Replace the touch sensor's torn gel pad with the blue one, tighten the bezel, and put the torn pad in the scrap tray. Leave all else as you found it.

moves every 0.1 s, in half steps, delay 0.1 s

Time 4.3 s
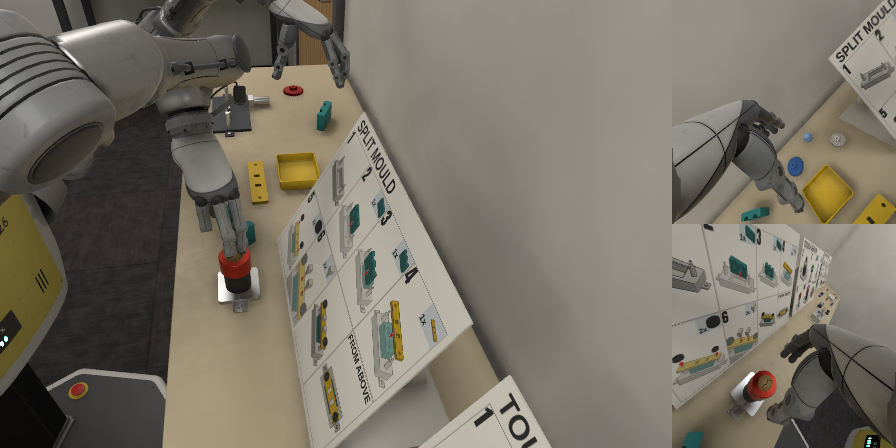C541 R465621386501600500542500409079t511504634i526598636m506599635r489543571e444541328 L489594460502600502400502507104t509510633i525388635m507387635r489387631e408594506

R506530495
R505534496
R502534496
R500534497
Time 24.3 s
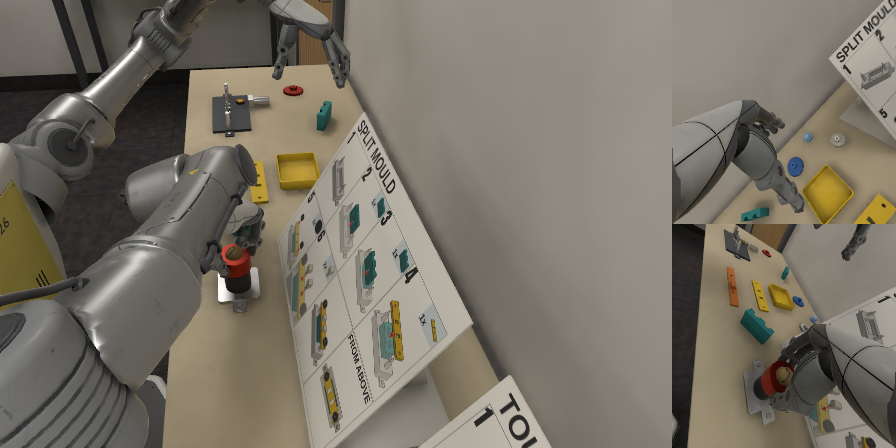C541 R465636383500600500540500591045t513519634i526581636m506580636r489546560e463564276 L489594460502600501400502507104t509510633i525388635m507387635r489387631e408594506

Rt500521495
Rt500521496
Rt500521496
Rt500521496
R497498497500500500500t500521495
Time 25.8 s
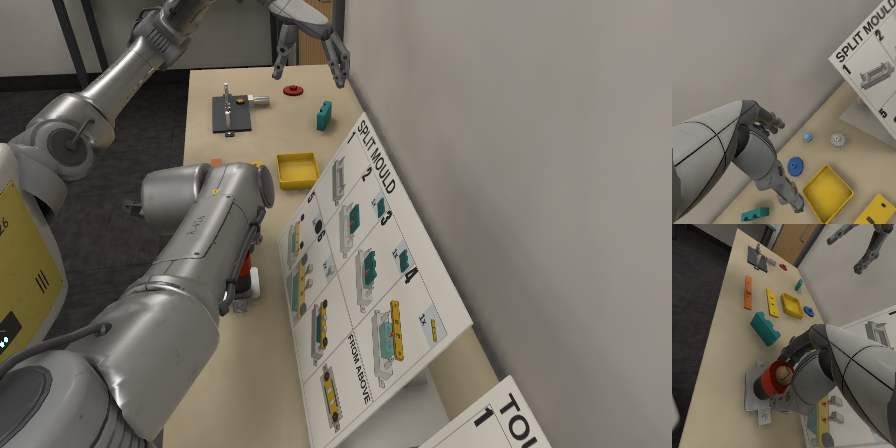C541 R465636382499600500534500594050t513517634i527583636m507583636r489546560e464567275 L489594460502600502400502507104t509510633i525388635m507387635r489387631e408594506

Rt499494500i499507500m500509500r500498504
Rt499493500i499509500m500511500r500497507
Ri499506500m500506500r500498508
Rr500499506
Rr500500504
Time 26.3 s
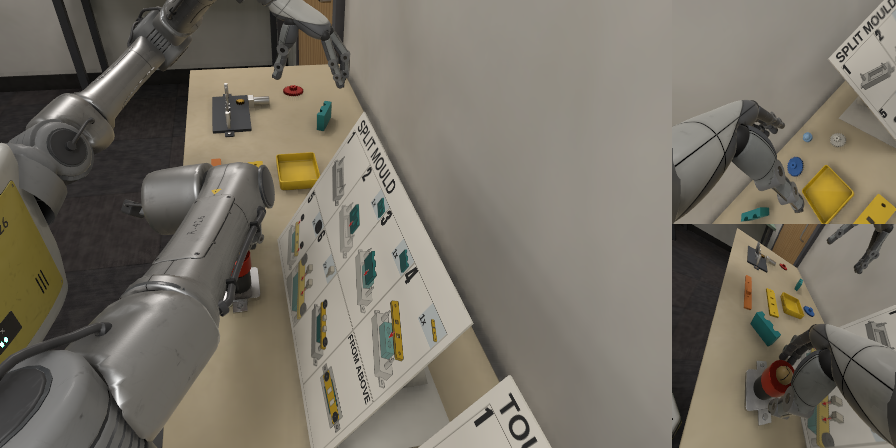C541 R465636382499600500534500594066t512510634i526592636m507593636r489544568e464567275 L489594460502600502400502507104t509510633i525388635m507387635r489387631e408594506

R497498500500508500500
R496496498498526501500
R496496498498546501500r500500501
R496498498500568500500
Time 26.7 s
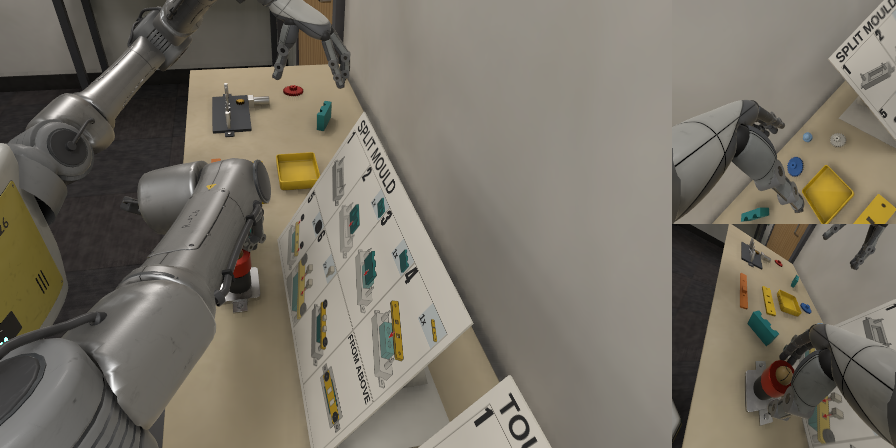C541 R464635382498600500546501589066t512510634i525592636m507592636r489544571e461561278 L489594460502600502400502507104t509510633i525388635m507387635r489387631e408594506

R497498500499584498500
R499498498499590498500
R499498498500592497500
R499500498500592497500e471456605
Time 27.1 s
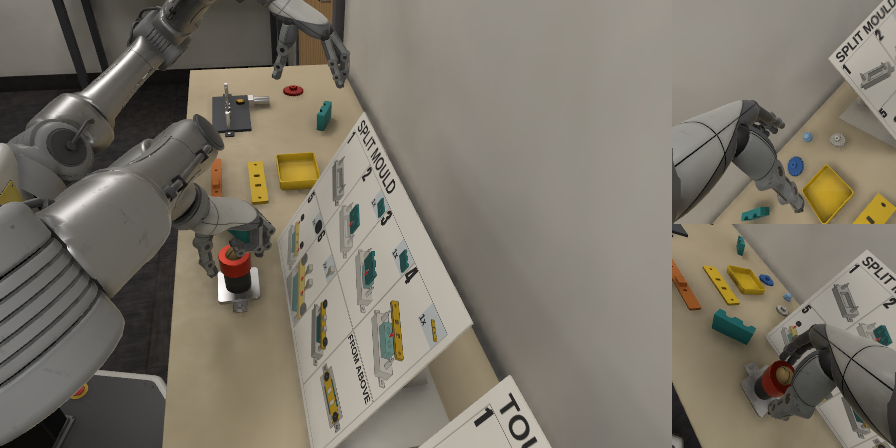C541 R464636383498600501588502547066t512510634i525592636m507592636r489543571e455547294 L488594460502600502400502507104t509510633i525388635m507387635r489387631e408594506

R497500500497592497500
R497498500496590498500
R497498500497590500500
R497500497499592498500e484504587
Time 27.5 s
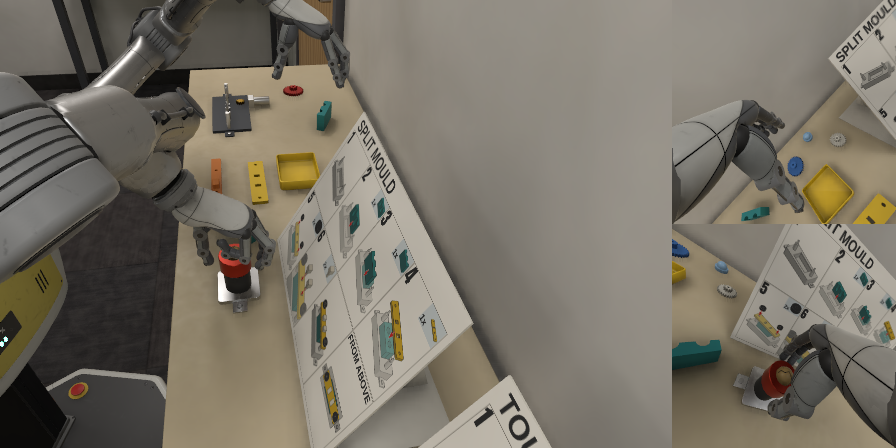C541 R465636385499600502598501481066t512510634i525592636m507592636r489543571e450543314 L488594460502600502400502507104t509510633i525388635m507387635r489387631e408594506

R497500497499592498500
R497500500498590501500
R497500500498584501500
R499500498498568501500
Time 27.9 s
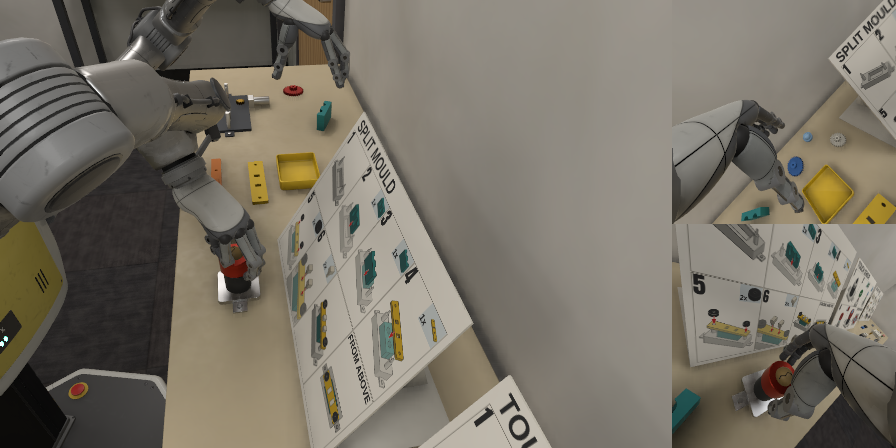C541 R466636385501600502565501424066t512510634i525592636m507592636r489543571e449546328 L488594460502600502400502507104t509510633i525388635m507387635r489387631e408594506

R497500497498544501500
R497500497500520500500
hold
R497498500500500500500
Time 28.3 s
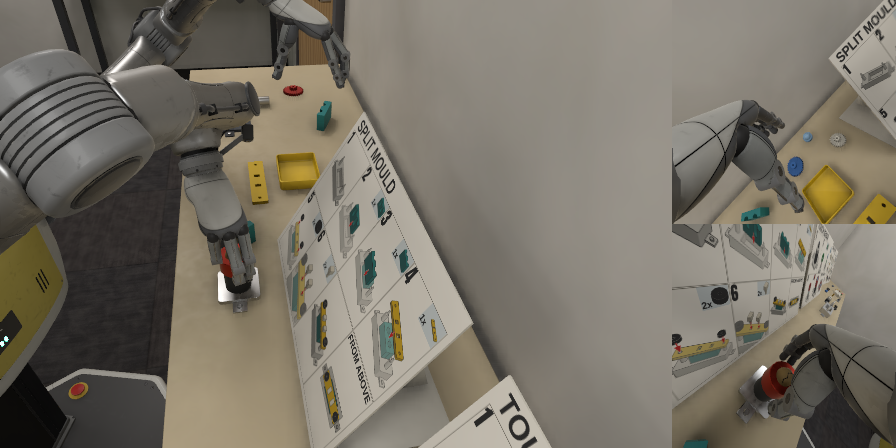C541 R466636385501600501542500409066t512510634i525592636m507592636r489543571e449548330 L489594460502600502400502507104t509510633i525388635m507387635r489387631e408594506

hold
hold
Rt500502500i500499500m500497500
Rt501505500i500496500m500495500
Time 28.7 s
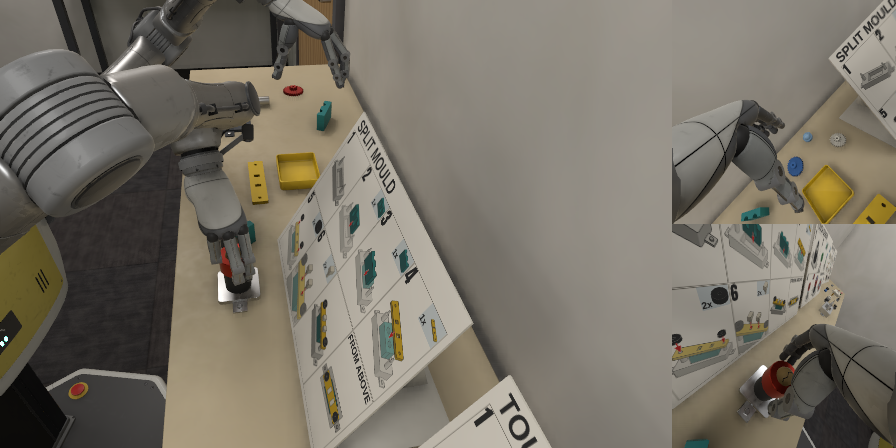C541 R466636385501600501542500409066t512510634i525592636m507591636r489543571e449548330 L489594460502600502400502507104t509510633i525388635m507387635r489387631e408594506

Rm500495500
Rt501504500i500496500m500494500
Rt501504500i500496500m500494500
Rt501504500i500495500m500494500
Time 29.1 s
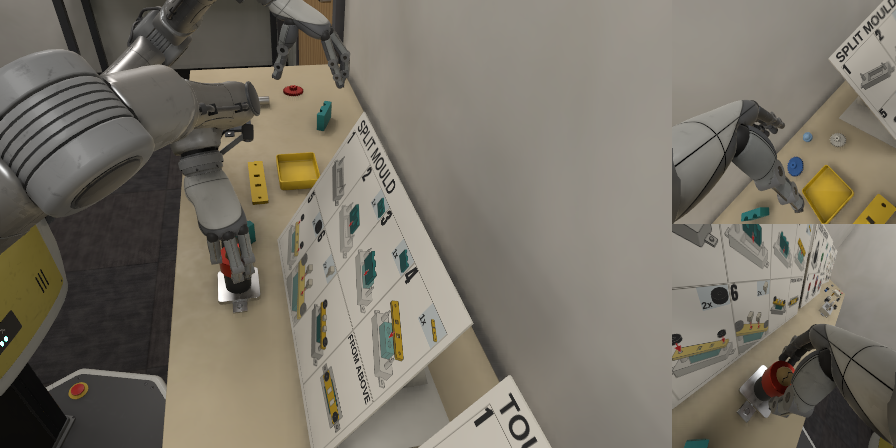C541 R466636385501600501542500409054t513515634i525587636m507584636r489543571e449548330 L489594460502600502400502507104t509510633i525388635m507387635r489387631e408594506

Rt501504500i500495500m500494500
Rt500499500i500494500m500494500
R497498497500494500500i500494499m500499499e494496502
R497498497500480500500i500494500
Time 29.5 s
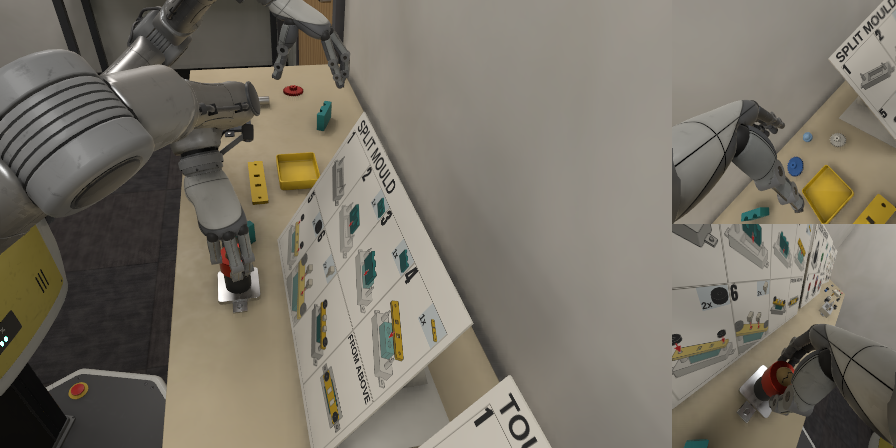C541 R466636385501600501544500410049t513516634i525581636m507580636r489543571e449548330 L489594460502600502400502507104t509510633i525388635m507387635r489387631e408594506

R497498500500460500500t501508499i500497499m500495498
R497496500500440500500t501516498i499493499m500491498r500500497
R497496500502426499500t502523496i499488497m499487497
R497496500502420499500t501521496r500500497
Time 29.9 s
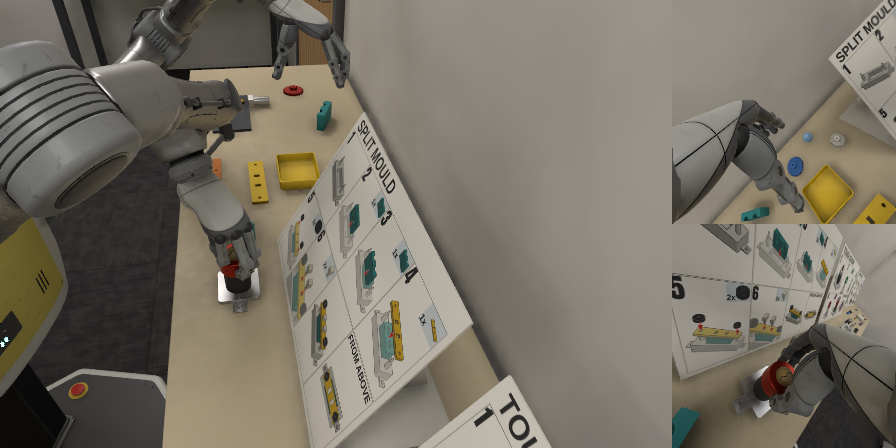C541 R465636385500600501576500435045t513518634i526580636m507579635r489544569e448544324 L489594460502600501400502507104t509510633i525388635m507387635r489387631e408594506

R499496498500420500500t501520496r500500497e506486445
R497496500500420500500t501520496r500500497
R496496498500422500500t501521496r500500497
R496496498501420502500t501520497r500501497
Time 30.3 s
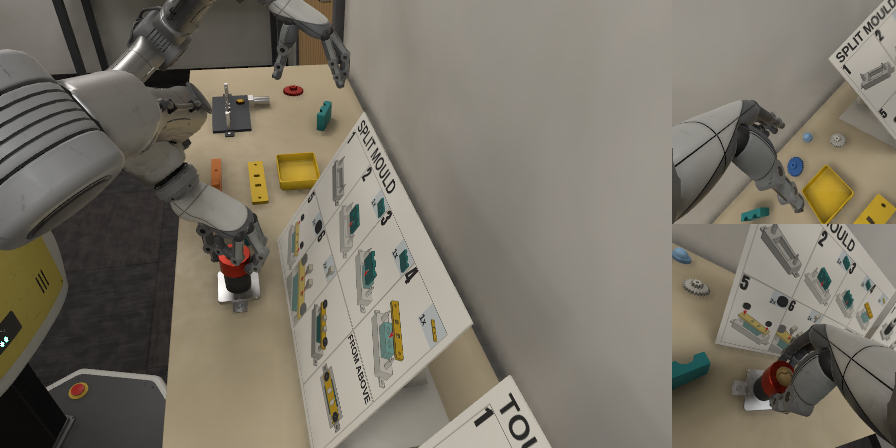C541 R465636384500600500599500487045t513519634i526580635m506579635r489544565e451542311 L489594460502600501400502507104t509510633i525388635m507387635r489387631e408594506

R496496498501420502500t501520496r500501497
R496496498503420500500t501520496r500501497e522524414
R496496498503420500500t500520496
R496494498501420502500t500520496r500501498
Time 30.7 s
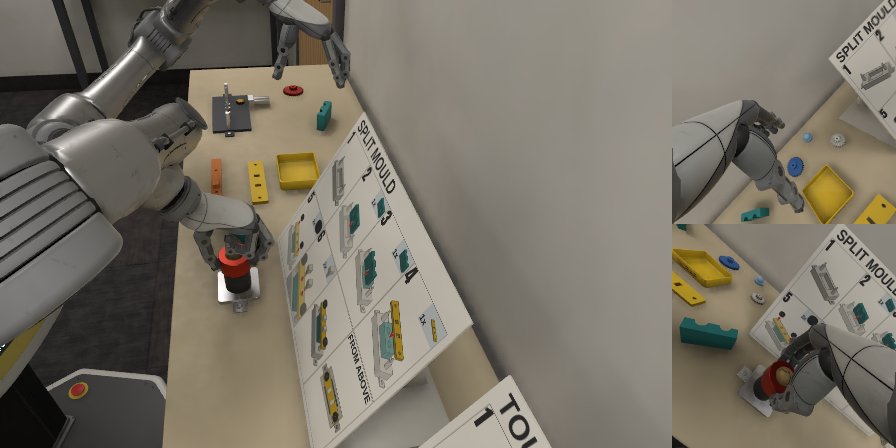C541 R464636384499600500589501545045t513519634i526580635m506579636r489545562e455547294 L489594460502600501400502507104t509510633i525388635m507387635r489387631e408594506

R495496497501420502500t500520496
R495496497501420502500t500520496r500502499
R495494497501428502500t500520496
R497494497501442502500t500519496m501487496
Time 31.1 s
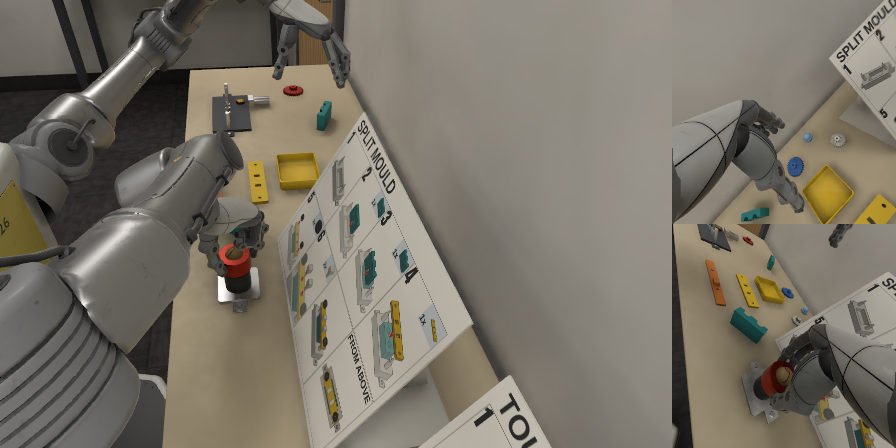C541 R465636383500600499551501586045t513519634i526580635m506580636r489547560e461560279 L489594460502600501400502507104t509510633i525388635m507387635r489387631e408594506

R496494495503460503500t500519496
R496494495503480503500t500519496i498487498
Rt499519496
Rt499519496
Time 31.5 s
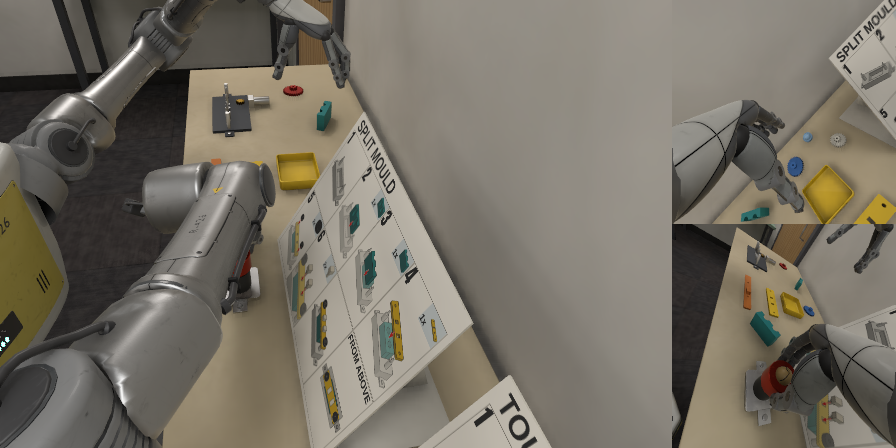C541 R465636383499600500534500594045t513519634i526581636m507580636r489547560e464568275 L489594460502600501400502507104t509510633i525388635m507387635r489387631e408594506

Rt499519496
R497498497500500500500t499519496
Rt499519496
Rt499519496
Rt499519496
R499498498500500500500t499519496
Rt499519496
